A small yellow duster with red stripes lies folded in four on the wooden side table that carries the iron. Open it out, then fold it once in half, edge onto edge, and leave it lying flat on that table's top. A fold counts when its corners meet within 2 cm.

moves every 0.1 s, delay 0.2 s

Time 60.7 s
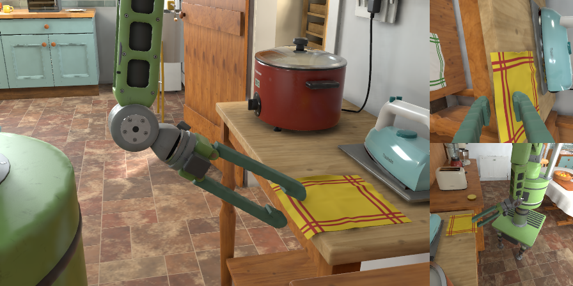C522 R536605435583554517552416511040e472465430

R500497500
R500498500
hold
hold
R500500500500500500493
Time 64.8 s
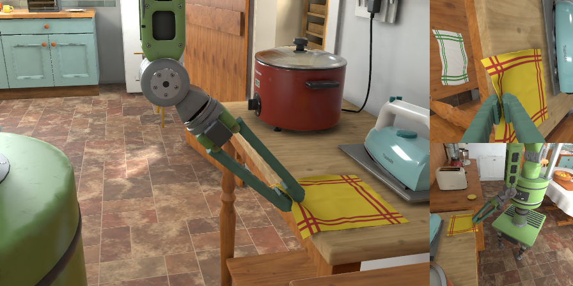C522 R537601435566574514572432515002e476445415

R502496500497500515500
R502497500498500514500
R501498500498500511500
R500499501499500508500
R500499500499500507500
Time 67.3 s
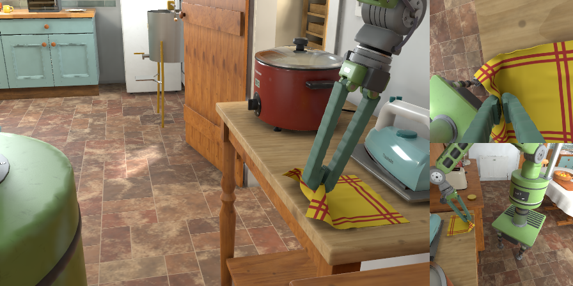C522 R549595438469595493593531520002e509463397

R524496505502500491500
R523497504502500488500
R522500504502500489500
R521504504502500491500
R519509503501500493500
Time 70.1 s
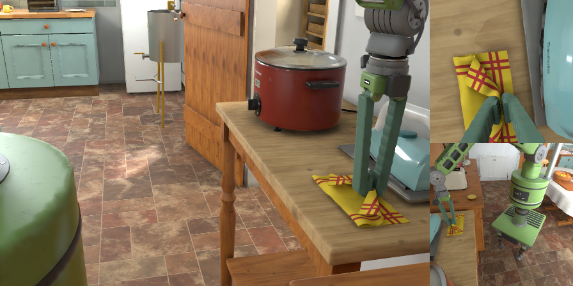C522 R575601443500600500598500521002e510464397

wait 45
R501500500499500506500
R502500500497500512500
R503500501497500514500
R502500501498500514500
R502499500499500512500
R501500500501500509500
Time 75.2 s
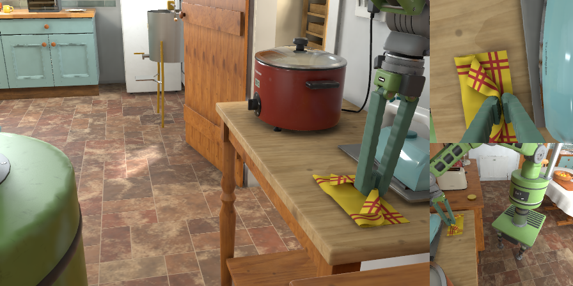C522 R576600444486599496597515520002e515477398

R499499499501500506500
R499499499
hold
hold
hold
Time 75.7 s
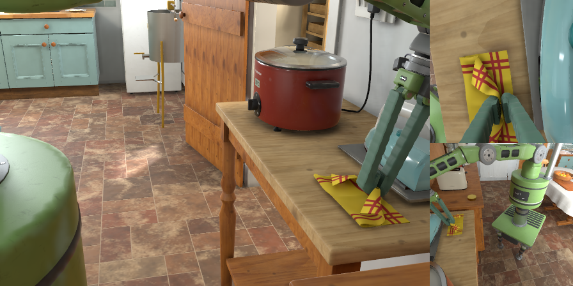C522 R576600444472596496594528521002e519499397

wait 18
R500500500500500500510
hold
hold
hold
hold
hold
hold
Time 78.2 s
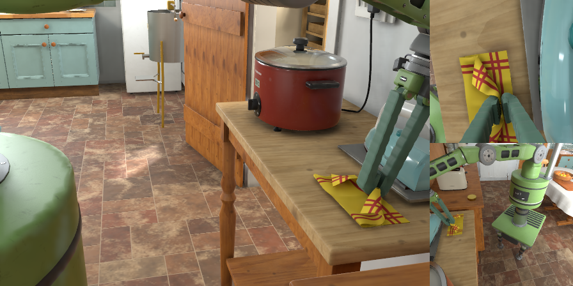C522 R576600444472596496594528521002e519500397

hold
hold
hold
R501500501500500498507
R504501501500500495500
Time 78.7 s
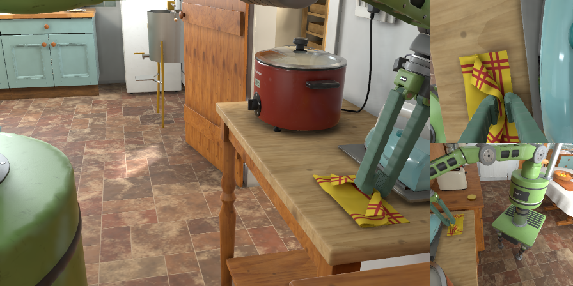C522 R576600444472596496594528521012e519500397

R506501501500500491504
R507501501501500487500
R506498501502500485500
R504494501502500487500
R503490501502500490504
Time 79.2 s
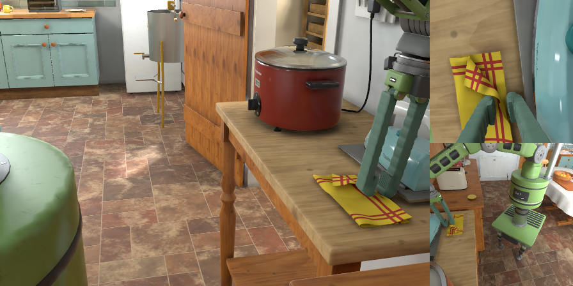C522 R579601444487599497597513521020e517483398

R500481500501500494500
R495473499500500497506
R485474497
R478481496
R485489497
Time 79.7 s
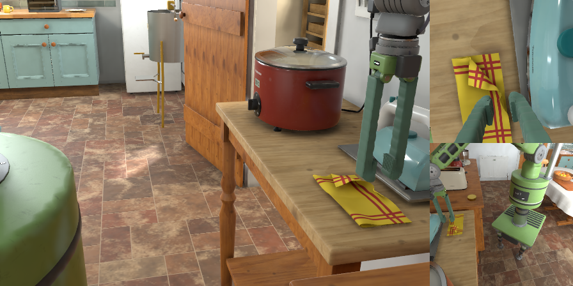C522 R578591444501600500598499521030e509462396

hold
hold
hold
R488501498500493500496
R477504497500486500491
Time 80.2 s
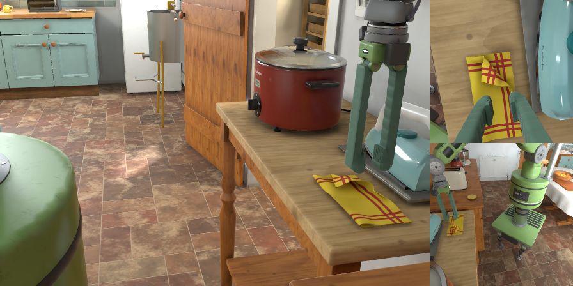C522 R573587443500600500598500521030e505454395

R475506497500484500500
R479507498500484500485
R484509499500485501500
R487510501500484501482
R491513504500483500500
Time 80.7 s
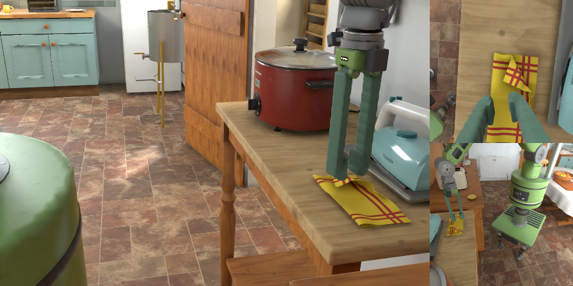C522 R562590441501600500589499545022e501448395

R494516506500483500491
R497516508500485500500
R499515510500489500500
R503510512500494500500
R508505513
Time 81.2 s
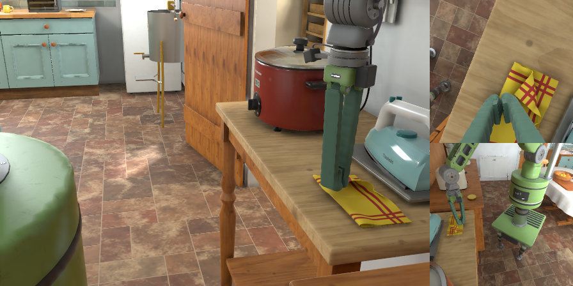C522 R558598444500600500572500570000e501451398

R511502513
R512502513
R513501514
R513500515
R514500515
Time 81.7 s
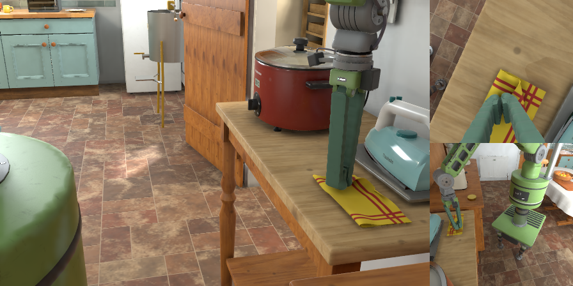C522 R563600452500600500569500572000e503459402

R513500515
R513500514
R512500513
R509500512
R507499510
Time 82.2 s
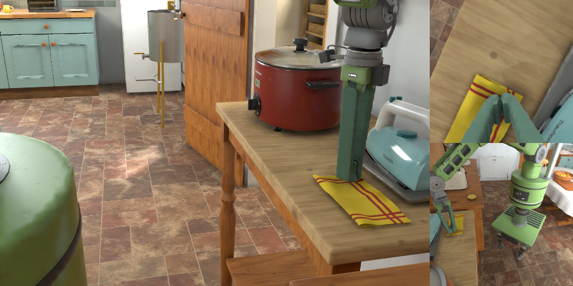C522 R570600460500600500569500572000e506469405

R505494508
R503488506
R501481505
R497476504500501500519
R488475502500505500500
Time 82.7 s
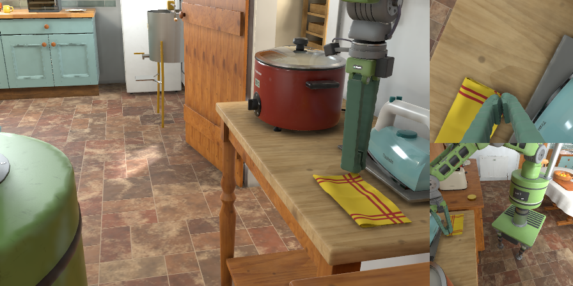C522 R573596465500600500569500572000e507474407

R479475500500510500540
R468473497500514500540
R465474495500516501540
R477484497499511501536
R492496499
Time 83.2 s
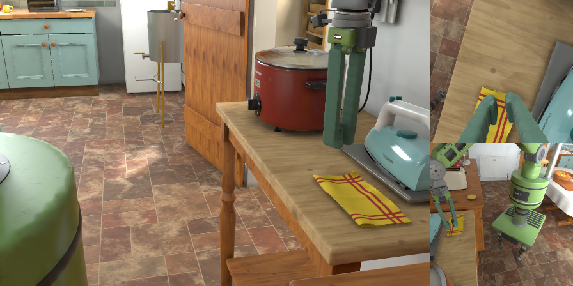C522 R562582464501600501581499559018e500458405

hold
hold
hold
hold
R501501500
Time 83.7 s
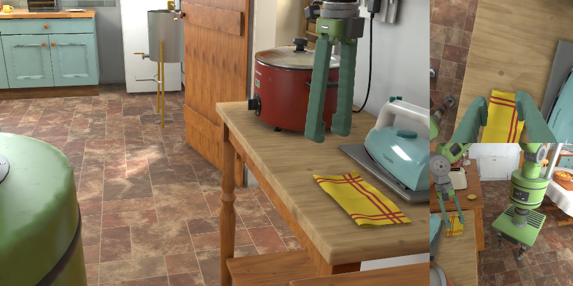C522 R558579464500600500584500554050e496452405

R501500500
hold
hold
hold
R506508494500492500490
R511515488500485500481
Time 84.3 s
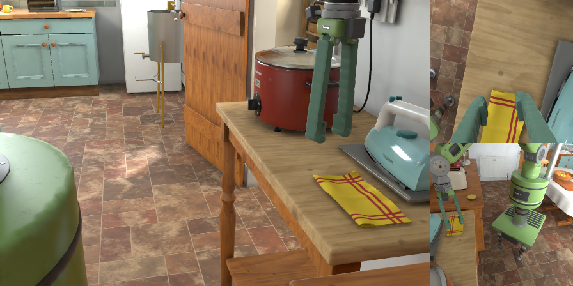C522 R558580464500600500584500554050e496452405

R513517487501484500500
R511515489501485500472
R510515491500486500500
R509516493500488499477
R508514495500492499500
